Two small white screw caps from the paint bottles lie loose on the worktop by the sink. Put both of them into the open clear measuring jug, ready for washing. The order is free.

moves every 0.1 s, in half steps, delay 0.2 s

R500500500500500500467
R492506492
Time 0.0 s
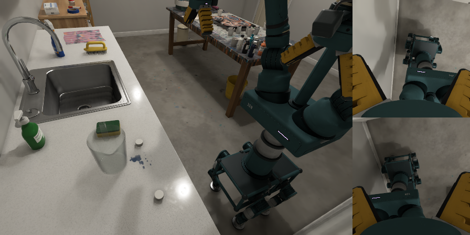C542 R523549416500600500459500591087e591503466 L568541324500600500459500591087e650502342

R480518481500502500500
R462534467499504502500
R447546456499506502500
R439556448498510504500
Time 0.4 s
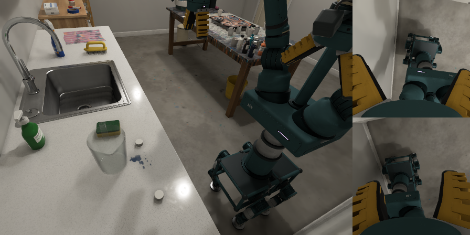C542 R519552412499600500461500592056e587505462 L568541325500600500459500591087e651502342

R435566442500512504500
R435570442499512506500
R434574441498512506500
R437574445498514506500
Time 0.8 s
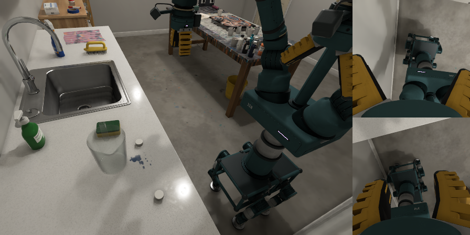C542 R505566400497600500468499595055e575512450 L568541325500600500459500591087e651502342

R438582447498514506500
R442584452499514508500
R448586454499516508500
R452588456497516507500
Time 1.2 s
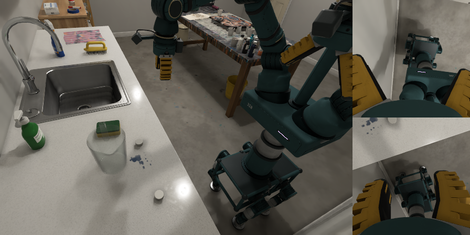C542 R494580391494600500476499597055e567520441 L568541324500600500459500591087e651502342

R455588457498514506500
R456594460498514506500
R456598462498512506500
R458594465498510506500
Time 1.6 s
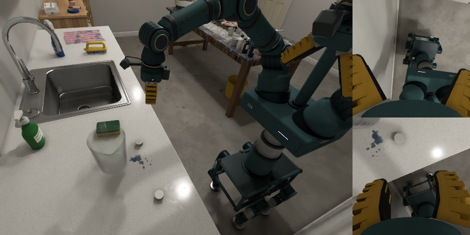C542 R484598381490600500487499599055e558533430 L568541325500600500459500591087e651502342

R463596465498510506500
R471588472498508504500
R480576481500506504500
R485562489
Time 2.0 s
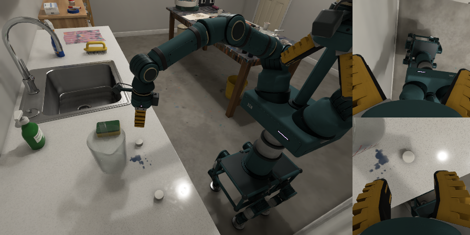C542 R475621374487599500495500600055e550554420 L568541324500600500459500591087e651502342

R490548493
R490530498
hold
R500502500
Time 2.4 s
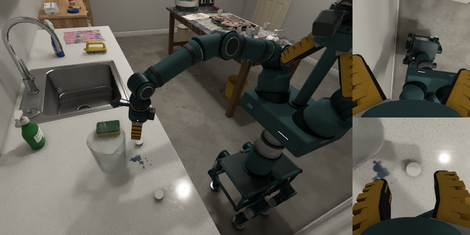C542 R472631372486599500496499600055e548563417 L568541324500600500459500591087e650502342

hold
hold
R499512502
R502530505
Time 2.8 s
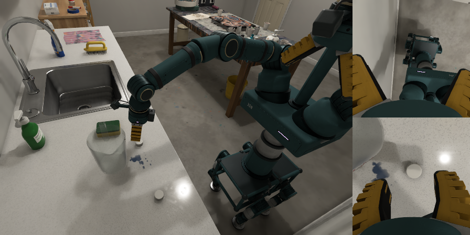C542 R473631372485599500496500600055e548563417 L568541324500600500459500591087e650502342

R501546507
R499552506498500499500
R500552504
R499544502
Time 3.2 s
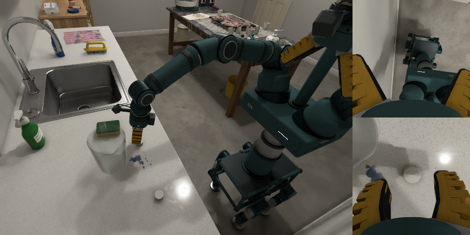C542 R473640373486599500496500600055e547566417 L568541324500600500459500591087e650502342

R499534502
R497526501
R500518500
hold
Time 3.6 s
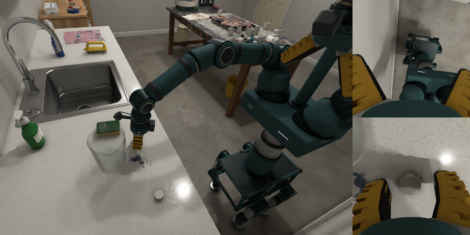C542 R472647374486599499496500600055e546571417 L568541324500600500459500591087e650502342

hold
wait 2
R498500499500500500461
hold
hold
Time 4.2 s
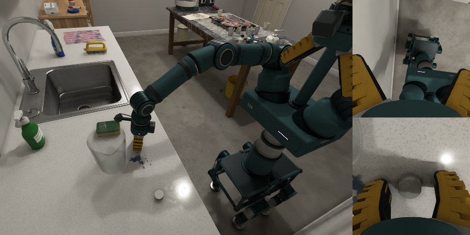C542 R472648373486599499496500600055e546571417 L568541324500600500459500591087e650502342

hold
hold
hold
R500500500
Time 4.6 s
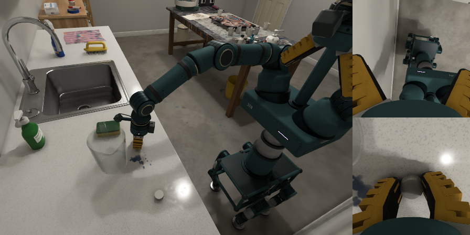C542 R472648373486599499496500600027e546571417 L568541325500600500459500591087e650502342

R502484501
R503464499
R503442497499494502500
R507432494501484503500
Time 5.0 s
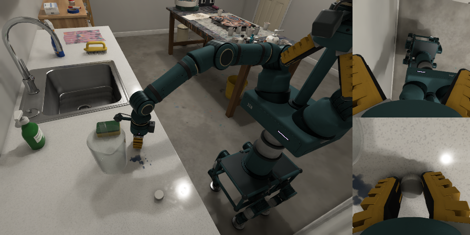C542 R472646373486599499496500600027e547568417 L568541324500600500459500591087e650502342

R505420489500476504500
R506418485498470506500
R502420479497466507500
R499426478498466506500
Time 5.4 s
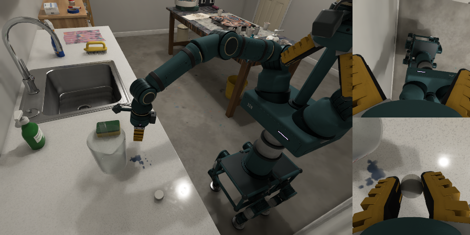C542 R474631372483599497483500599027e549557419 L568541324500600500459500591087e650502342

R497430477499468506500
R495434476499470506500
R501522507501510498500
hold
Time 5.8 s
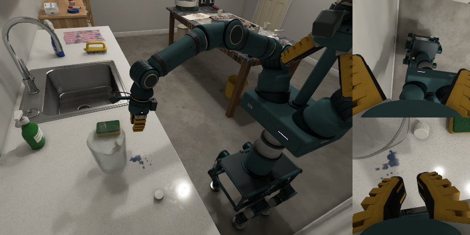C542 R473615367480598491460500592018e551552420 L568541324500600500459500591087e650502342

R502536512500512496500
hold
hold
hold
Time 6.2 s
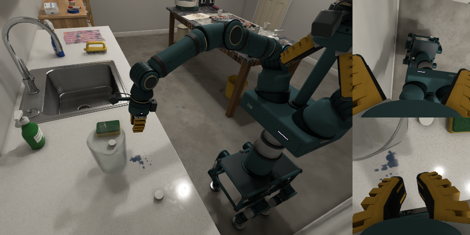C542 R474620368481598492466501594018e550554420 L568541324500600500459500591087e650502342

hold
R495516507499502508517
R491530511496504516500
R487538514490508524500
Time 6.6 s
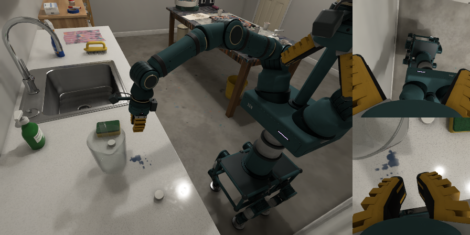C542 R474620368481598492466501594018e550553420 L568541324500600500459500591087e650502342

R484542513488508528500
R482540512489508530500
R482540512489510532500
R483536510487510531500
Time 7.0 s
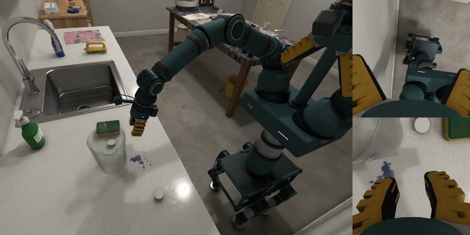C542 R471628371464592488471501596037e552548421 L568541325500600500459500591087e650502342

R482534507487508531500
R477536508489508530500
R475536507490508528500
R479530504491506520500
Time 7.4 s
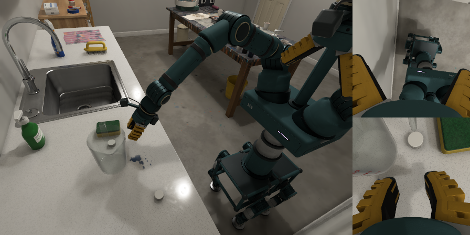C542 R467636373443581483477504597037e555549414 L568541325500600500459500591087e650502342

R482524501494504515500
R489512500
R496506498
hold
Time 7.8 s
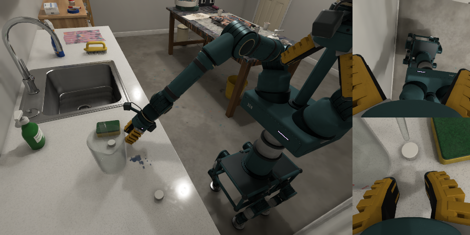C542 R462642374432571481480506598037e558555406 L568541325500600500459500591087e650502342

hold
R488510502
R477520499501500503500
R468522497
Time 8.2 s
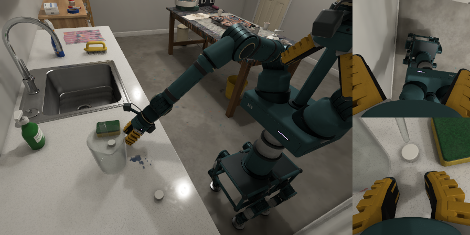C542 R462642374432571481480506598037e557556406 L568541325500600500459500591087e650502342

R466516492
R466510494
R469506496
R471504496
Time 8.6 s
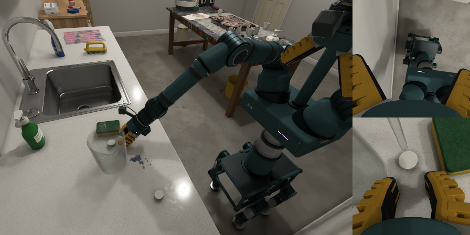C542 R455646373431570482480506598037e552564409 L568541324500600500459500591087e650502342

R475502494
R476502494
R479500493
R478498495
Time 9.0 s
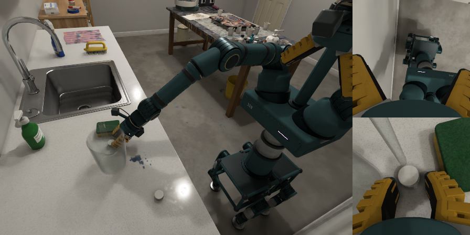C542 R450647372431571482480506598037e550569411 L568541324500600500459500591087e651502342

R480498496
R488500497
hold
R500500500
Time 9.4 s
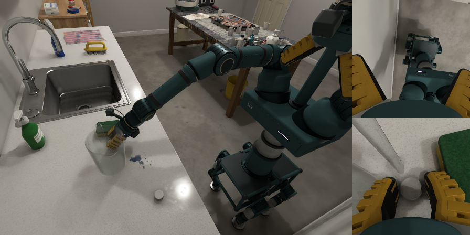C542 R445647371431571482480506598037e547576414 L568541324500600500459500591087e650502342

hold
R500502500500500500480
R498502499502502501500
R499502497504504502500
R499502497
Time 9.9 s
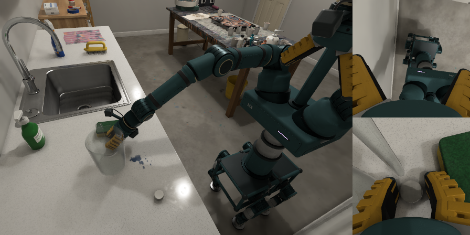C542 R445647371431570482480505598037e547576414 L568541325500600500459500591087e650502342

hold
hold
R502502501
R516502504
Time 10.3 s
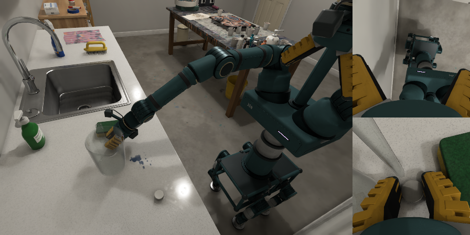C542 R445647371431570484482504598028e547577413 L568541325500600500459500591087e650502342

R532500507501500498493
R542500509501500498504
R544498510500500500500
R549490508500498500504
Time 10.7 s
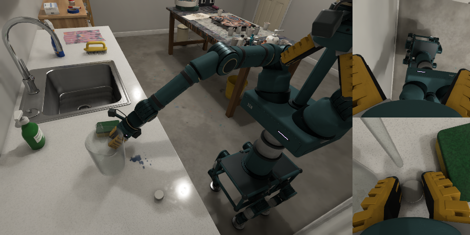C542 R449647372431571484482504598027e549572411 L568541324500600500459500591087e650502342

R557478505500496500500
R562450502502492501500
R562426496502486501500
R554408486502478501500
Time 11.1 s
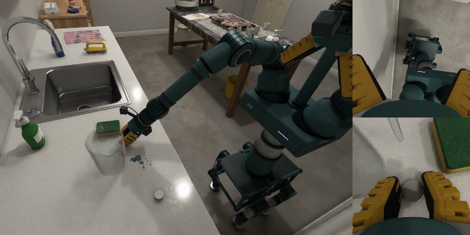C542 R462642373431570482478504598027e559556405 L568541324500600500459500591087e650502342

R539404475502474501500
R518400462504474502500
R501404452503474503500
R482412445501476503500
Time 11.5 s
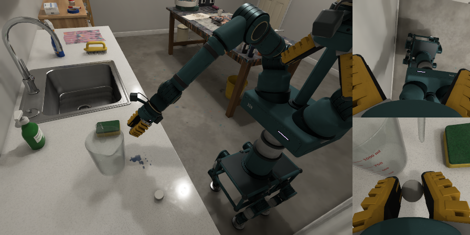C542 R470625370434570473465502593027e563541409 L568541325500600500459500591087e650502342

R467426445501480503500
R457450449499484502500
R454474454500488500500
R457492464500494500500
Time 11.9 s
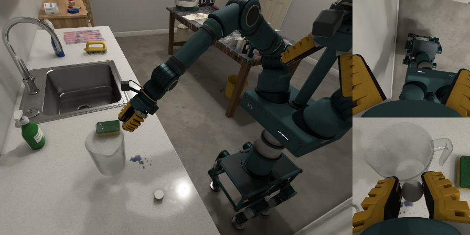C542 R465607357438569463449500586027e557539422 L568541325500600500459500591087e651502342

R466500477
R481502488
hold
hold
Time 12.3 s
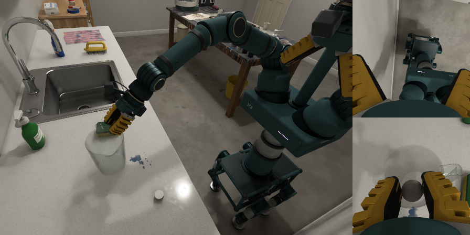C542 R458606352439569462447500585027e551549421 L568541324500600500459500591087e650502342

hold
R482506486
R466514473
R461534470
R466546477
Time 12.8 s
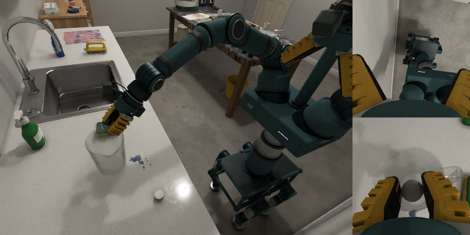C542 R457606351439569462447500585027e551552420 L568541325500600500459500591087e650502342

R478550484
R485544489
R488536493
R491530496
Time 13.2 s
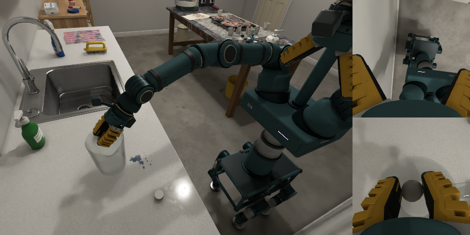C542 R450616346439569462447500585027e548574413 L568541325500600500459500591087e650502342

R496516498
hold
hold
hold
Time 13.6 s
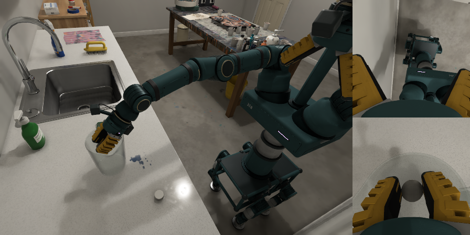C542 R448621345439569462447500585027e548582411 L568541324500600500459500591087e650502342

R500502500500498500514
R500502500500498500511
hold
hold
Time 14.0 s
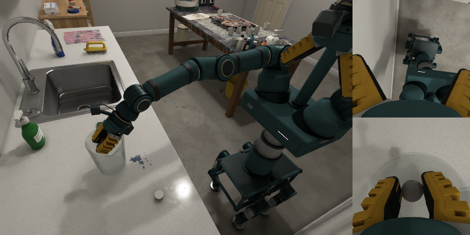C542 R448621345439569461446500584028e548581411 L568541324500600500459500591087e650502342

hold
hold
R500496500
R505480504
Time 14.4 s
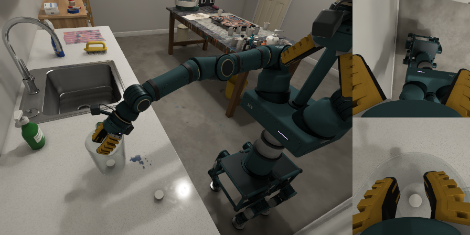C542 R448621345439569461446500584035e548581411 L568541324500600500459500591087e650502342

R511460509
R516438518
R527434518501500498500
R551442498505500493500e517410520
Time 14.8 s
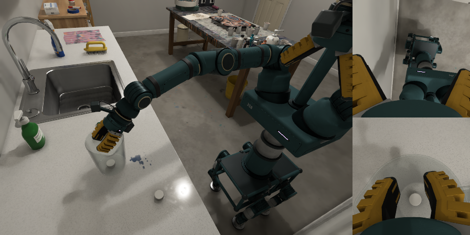C542 R449617346439569461446500584035e547574414 L568541324500600500459500591087e650502342

R577458472507500490500
R596482452509500484500
R603506448512500483500
R598524448512500481500
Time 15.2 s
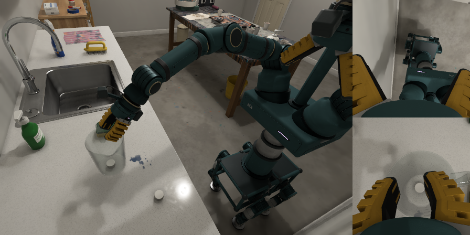C542 R459605345441572463446500584035e551554417 L568541325500600500459500591087e650502342

R596532447513500479500
R594542447514500478500
R592548448513500479500
R579554453512500483500
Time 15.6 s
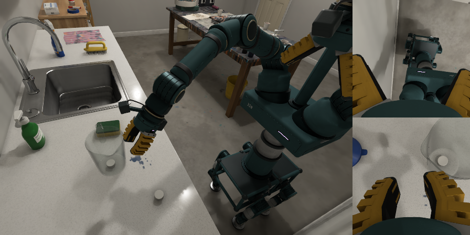C542 R480608335451582469446500584035e558548410 L568541325500600500459500591087e650502342

R567560459511500485500
R544564469507500490500
R526564474503500493500
R509556484
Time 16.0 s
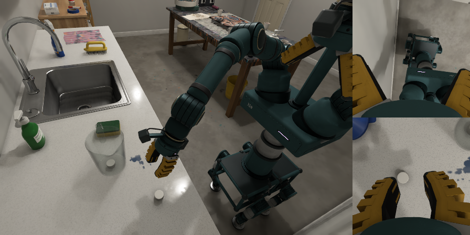C542 R497620325462590477446499584035e563552401 L568541324500600500459500591087e650502342

R500542489
R497522497
hold
hold
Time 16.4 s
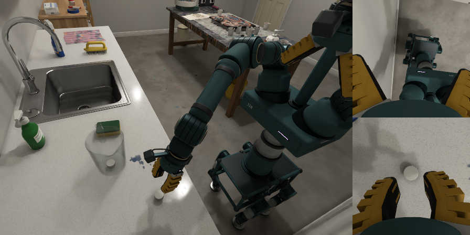C542 R500631320465591478447500585035e563560397 L568541324500600500459500591087e651502342

hold
R498514495500500500520
R495526491
R491532492501500498500
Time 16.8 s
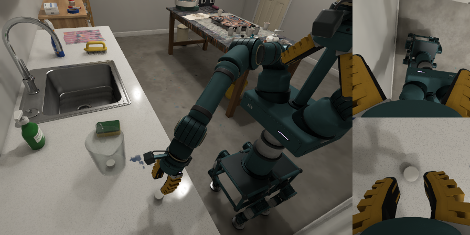C542 R500633320465591478446500584035e563562396 L568541325500600500459500591087e651502342

R490530493
R491532496
R493534495
R493536495
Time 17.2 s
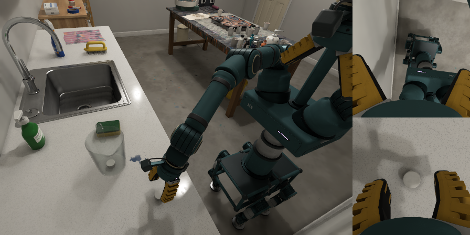C542 R498639319466591478447500585056e562570394 L568541325500600500459500591087e650502342

R493534495
R493528495
R495522496
hold
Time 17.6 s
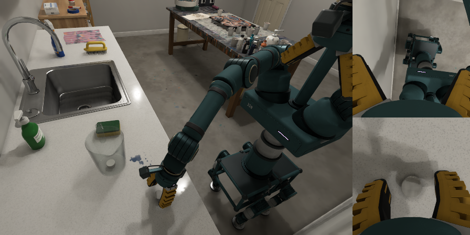C542 R496646318466591478447500585056e562578393 L568541324500600500459500591087e651502342

hold
R500500500
hold
R500500500502500501461
hold
